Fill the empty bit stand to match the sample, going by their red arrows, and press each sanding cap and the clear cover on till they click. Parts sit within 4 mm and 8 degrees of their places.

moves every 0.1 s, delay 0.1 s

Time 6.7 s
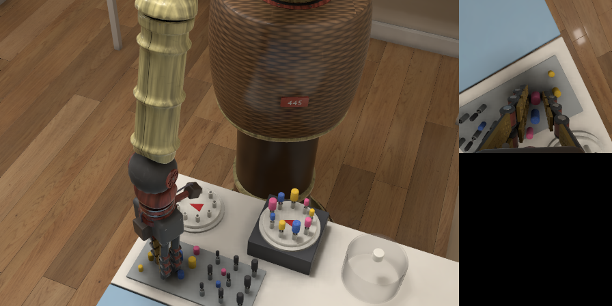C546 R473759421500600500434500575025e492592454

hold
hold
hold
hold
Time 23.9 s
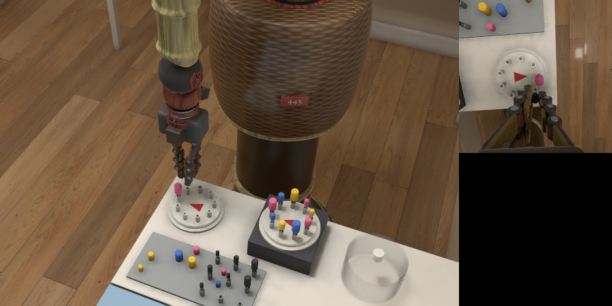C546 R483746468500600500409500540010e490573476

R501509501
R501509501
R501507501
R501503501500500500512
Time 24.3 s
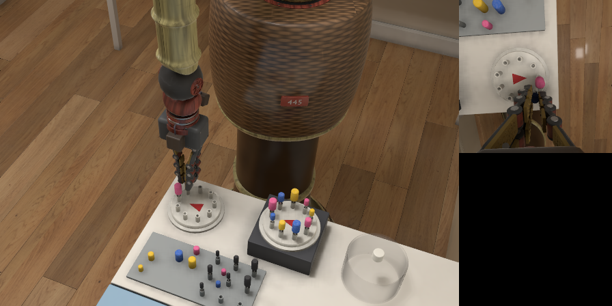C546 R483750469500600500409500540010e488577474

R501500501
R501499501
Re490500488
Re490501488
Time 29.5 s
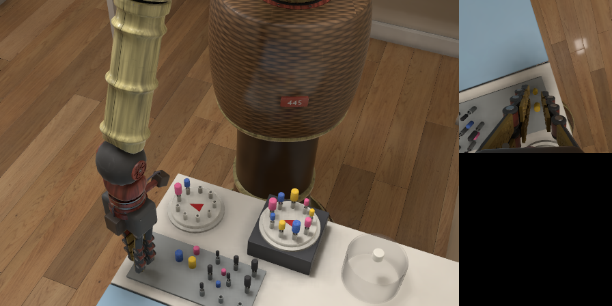C546 R461753420501600500422500563019e487589458

R501505501
R501512501
R501516501
R501513501
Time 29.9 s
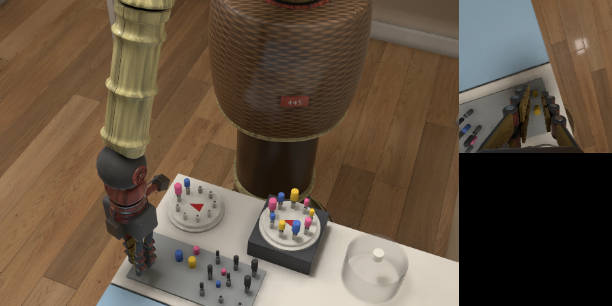C546 R461758420501600500422500563019e486594457

R500508501500500500481
R501503501
R501501501
R501499501
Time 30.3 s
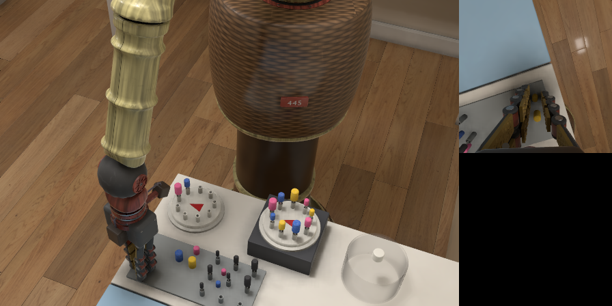C546 R461760420501600500422500563013e486596456

hold
hold
hold
hold
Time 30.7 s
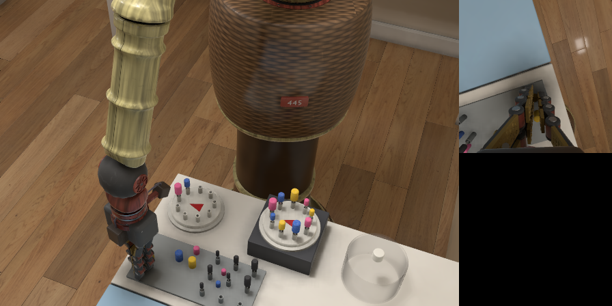C546 R461760420501600500422500563006e486596456

hold
R502491500
R505484499
R517477494
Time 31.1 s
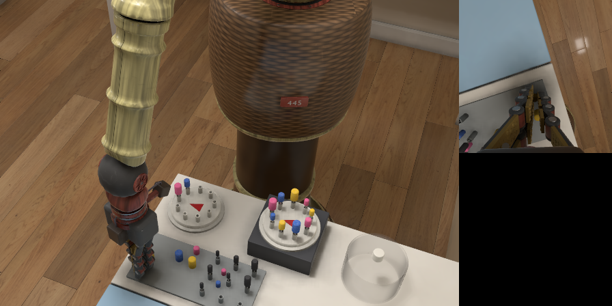C546 R462757419501600500422501563006e487594457

R532476489
R544478483
R550484481
R550488480
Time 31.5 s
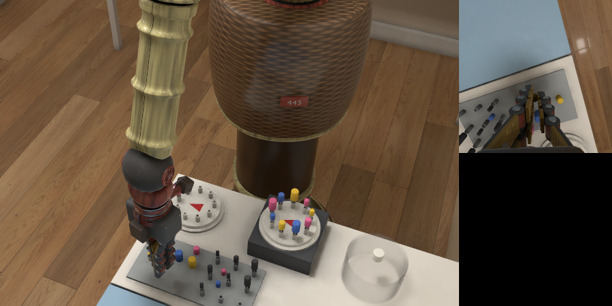C546 R477750412500600500422500563006e499586453

R544491482
R532494488
R520498494
R509499498
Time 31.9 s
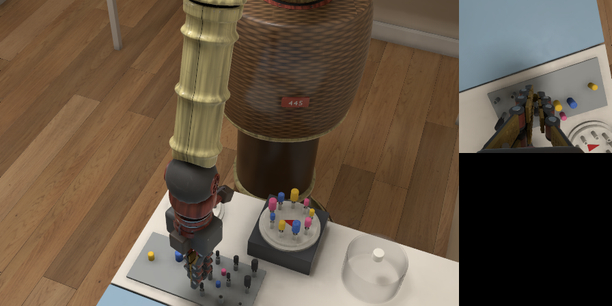C546 R491748406500600501422500563006e508584450

R503499499
hold
hold
R500501501
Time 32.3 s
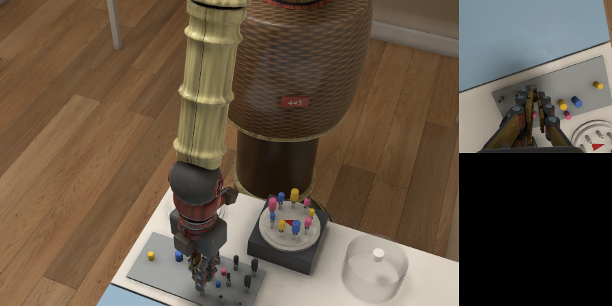C546 R492748406501600500422500563006e508585449

R500503501
R500506501
R500507501
R501508502
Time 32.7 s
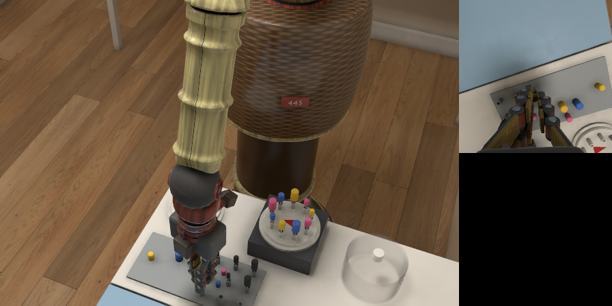C546 R492751406501600500422500563006e508587448

R501508502
R501509502
R501509502
R501508503
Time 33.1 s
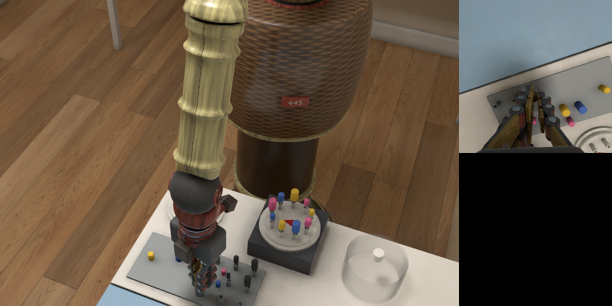C546 R492753406501600500422501563006e507590448

hold
R501508503500500500500
hold
hold
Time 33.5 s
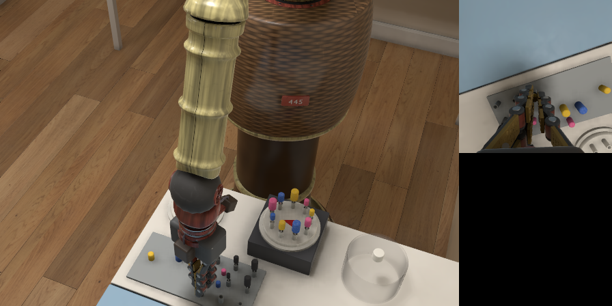C546 R492753406501600500422501563006e507590447

R501502502
R501497502
R500491501
R500483502
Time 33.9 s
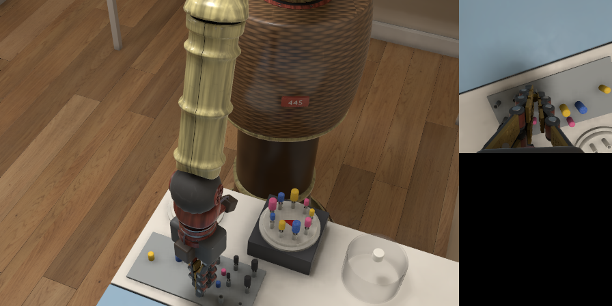C546 R492753406501600500422501563006e508589448

R501471503
R501462506500502500500
R503464520500507500500
R504473536500512500500
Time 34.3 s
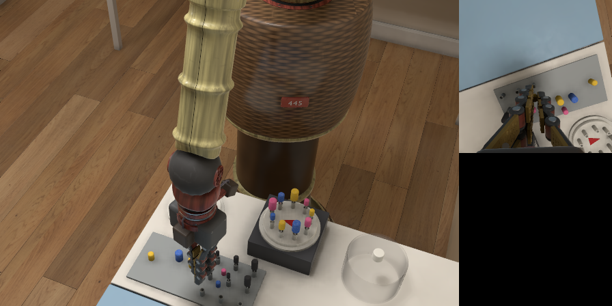C546 R492740409501600499425501566006e509577453

R505488548501515500500
R505499552501516500500
R505507553501517500500
R505509552500517500500
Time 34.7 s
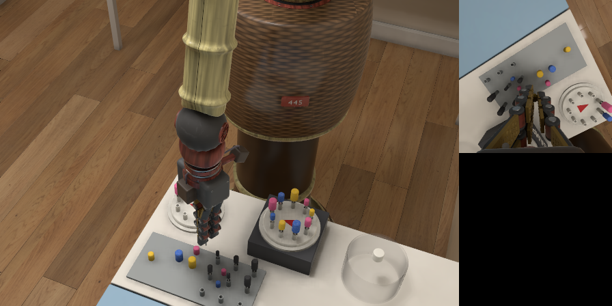C546 R495738430500600499442501581006e508570461

R506509552501517500500
R506508552501516500500
R505507548501515500500
R504506542500513500500
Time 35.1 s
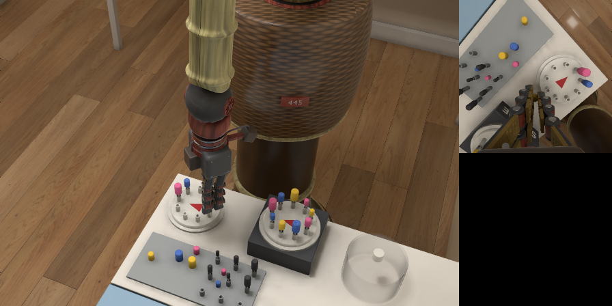C546 R497743452500600500465500594006e505570465

R503505531500509500500
R503503520500506500500
R502500509
hold
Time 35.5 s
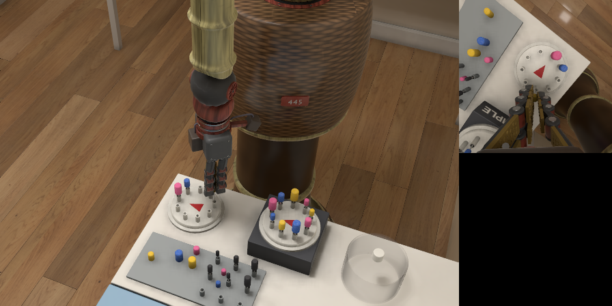C546 R498744459500600500472500596006e503571468

hold
hold
hold
R501501502
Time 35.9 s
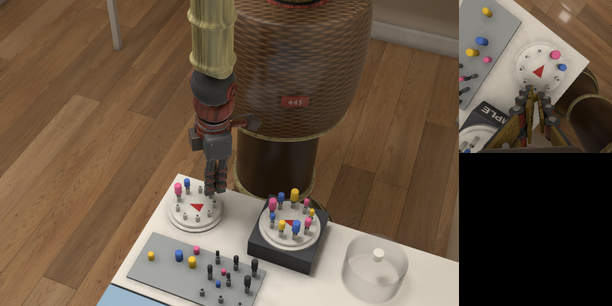C546 R498744459500600500472500596006e503571468

R501504502
R501507501
R500508500
R500509501
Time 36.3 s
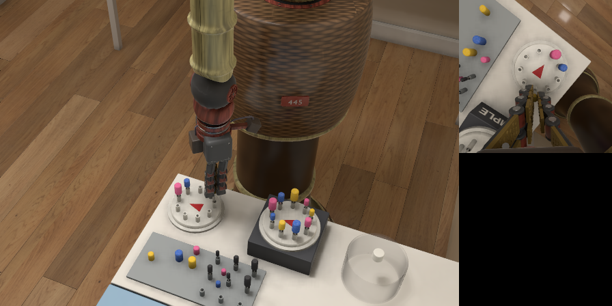C546 R498747459500600500472500596006e503574467

R501509502
R501507501
R501504501499500500513
Re511506521
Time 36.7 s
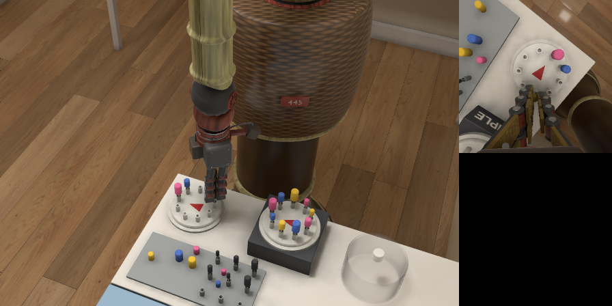C546 R498751459500600500472500596006e502578466

Re511504521
Re511504522
Re511504522
Re511504522
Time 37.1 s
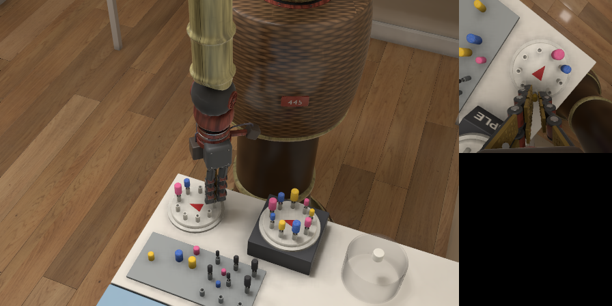C546 R498751459500600500472500596016e502578466

Re511504522
Re511504522
Re511504521
Re511504521
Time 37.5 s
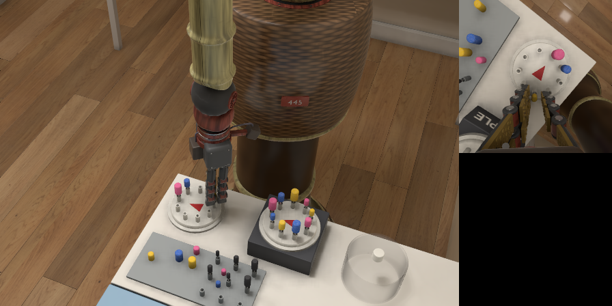C546 R498751459500600500472500596019e502578466

Re511504521
Re511504521
Re511504521
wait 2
R501493501
R501486500500500501496
R501476494499502501500
R502471487500506500500
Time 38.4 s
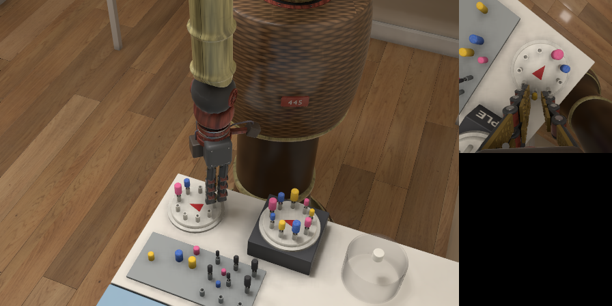C546 R498746458499600499473501596019e504573468

R503478476500510500500
R503490466500514500500
R502498468501513500500
R501499475501510500500
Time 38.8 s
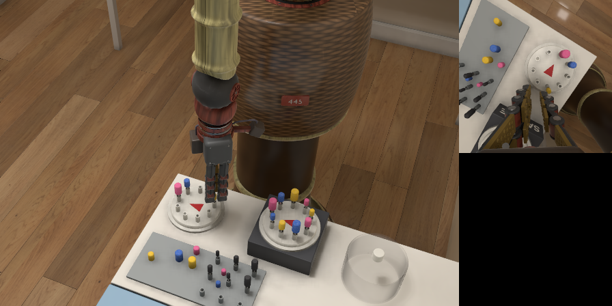C546 R499740448499600499488501599015e507569463

R502498483500508500500
R503497487499507500500
R502498489499506500500
R501499493e485496450
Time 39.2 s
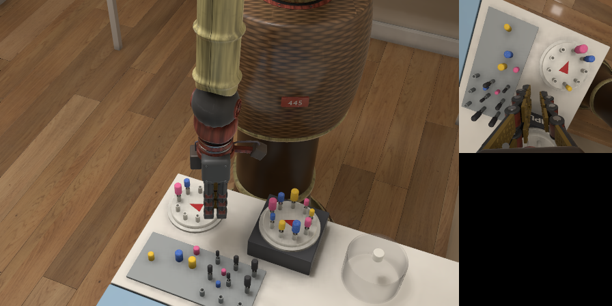C546 R499740440499600500499500600015e509569461

Re484495452
Re484494453
Re484494453
hold
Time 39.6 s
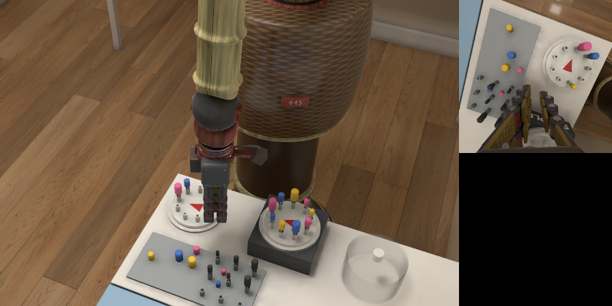C546 R499741439499600499501501600015e509569461

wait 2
R501498500
hold
Re503502501
Re503503504
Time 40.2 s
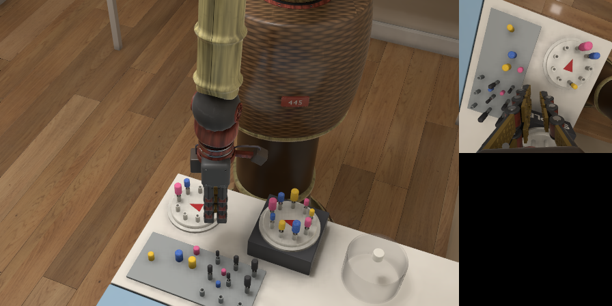C546 R499741439499600499501501600015e509569461

R501498502e504503505
Re504503506
Re504504506
Re504505505
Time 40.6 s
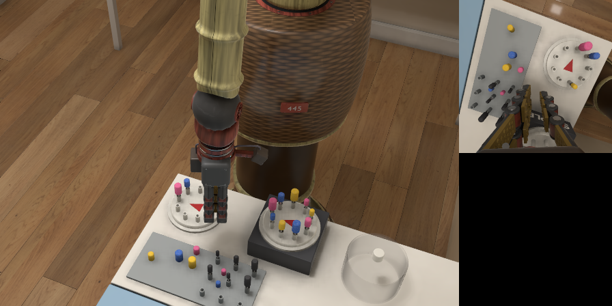C546 R499740439499600499501501600015e511570464

Re504504504
Re503504503
R500498501e503503502
Re502503501
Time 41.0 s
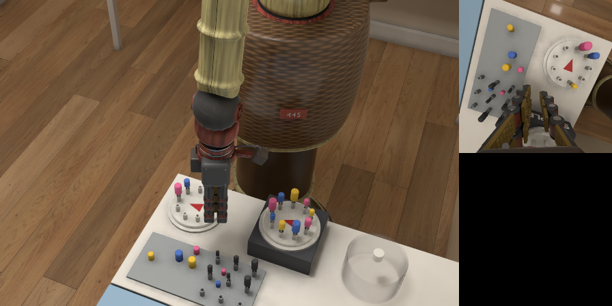C546 R499740439499600499501501600015e512571467

Re502503501
Re502503501
Re502503501
Re502503500
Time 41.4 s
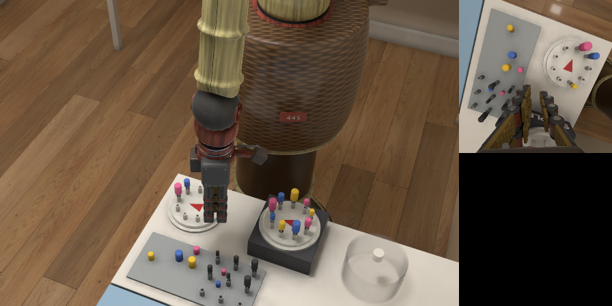C546 R499740439499600499501501600015e512571468

Re502503499
Re502503499
Re502503499
Re502503499
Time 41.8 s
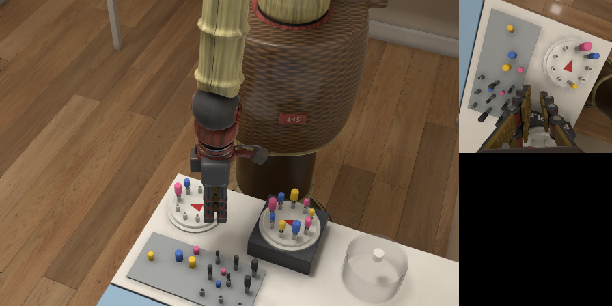C546 R499740439499600499501501600015e512572469

Re502502499
Re501502499
Re502503502
hold
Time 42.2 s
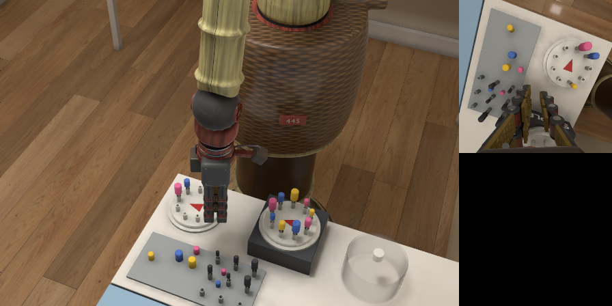C546 R499740439499600499501501600015e513572470

hold
hold
hold
hold
